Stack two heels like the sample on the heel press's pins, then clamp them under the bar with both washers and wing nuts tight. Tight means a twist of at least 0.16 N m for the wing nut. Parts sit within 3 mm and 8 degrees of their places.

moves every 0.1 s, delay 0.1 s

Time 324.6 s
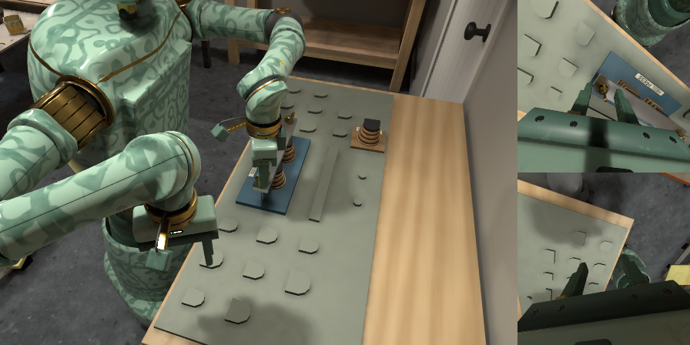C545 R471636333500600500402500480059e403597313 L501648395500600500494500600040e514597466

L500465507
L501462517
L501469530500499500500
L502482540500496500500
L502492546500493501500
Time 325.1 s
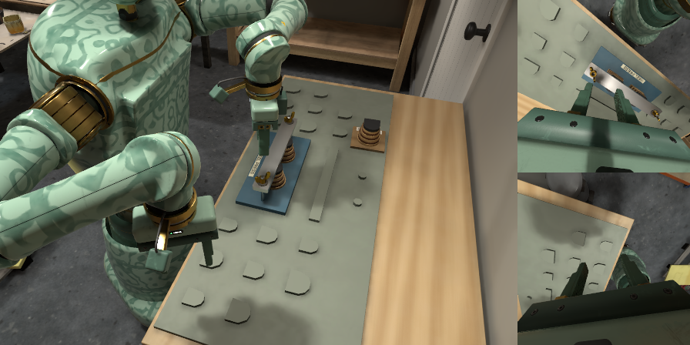C545 R471636333500600500402500480059e403597313 L501631404500600499493501600040e515586473

L501497549501492501500
L501498550501492500500
L501498549501492500500
L501497549501491501500
L500497549501491501500
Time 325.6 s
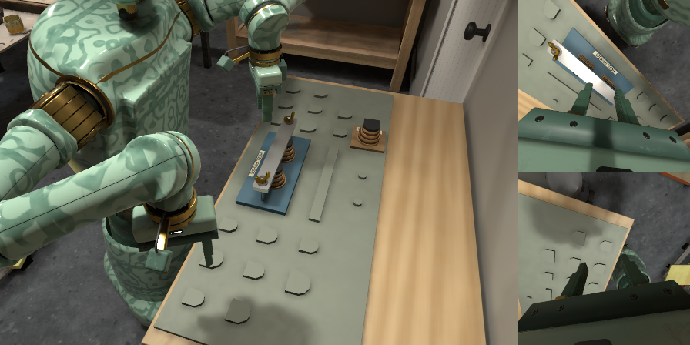C545 R471636333500600500402500480059e403597313 L502629430501600499479501598040e521581497

L500497550501492500500
L499497550501492500500
L499497549501491501500
L500497549501491501500
L501496549502492500500
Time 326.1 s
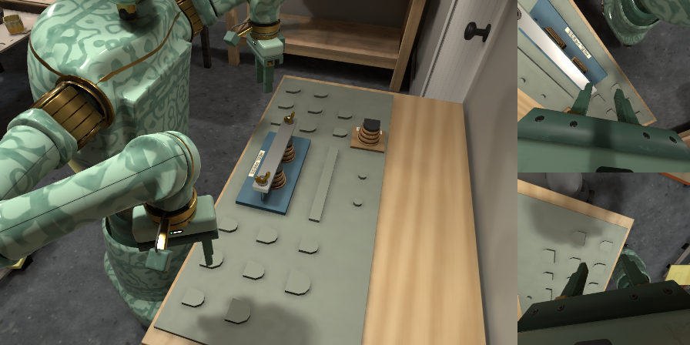C545 R471636333500600500402500480059e403597313 L502628453500600498465502594040e518579524

L501495549502492500500
L501495546501492501500
L502497543501492501500
L502498536501494500500
L501499528
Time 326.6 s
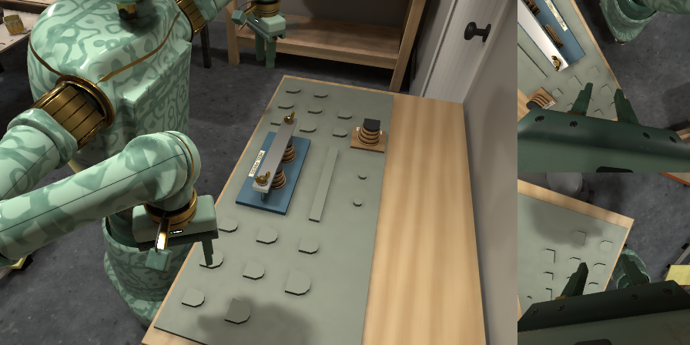C545 R471636333500600500402500480059e403597313 L503625479500600499450501587040e507581549

L501499521501499500500
L501499514
L500499508
hold
L500500501
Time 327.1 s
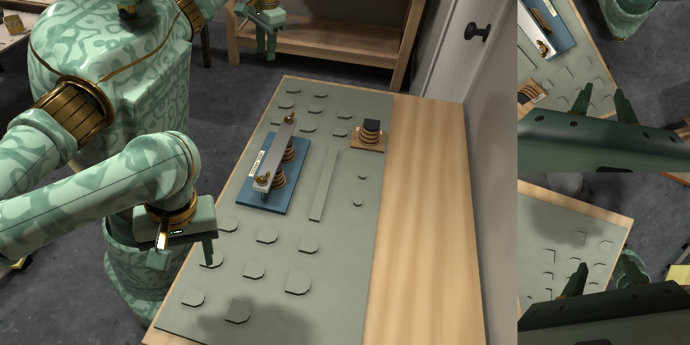C545 R471636333500600500402500480059e403597313 L503625488500600500449500586040e501584558

hold
hold
hold
hold
hold
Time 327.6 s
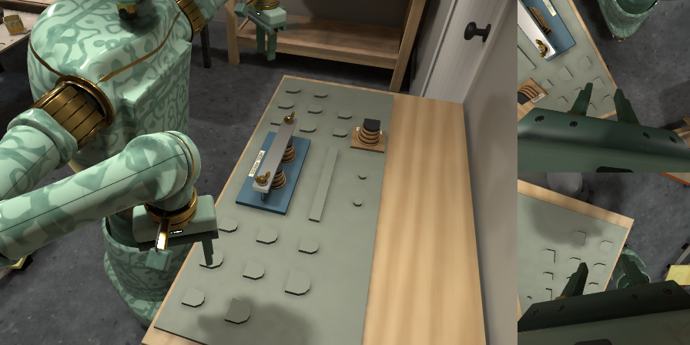C545 R471636333500600500402500480059e403597313 L503625488500600500449500586040e501585559

hold
hold
hold
hold
hold
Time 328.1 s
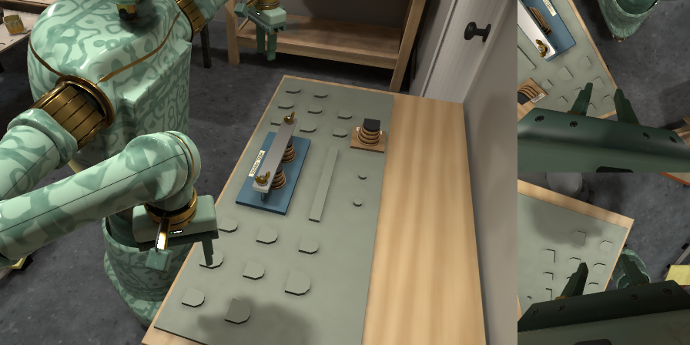C545 R471636333500600500402500480059e403597313 L503625488500600500449500586040e501584559

done
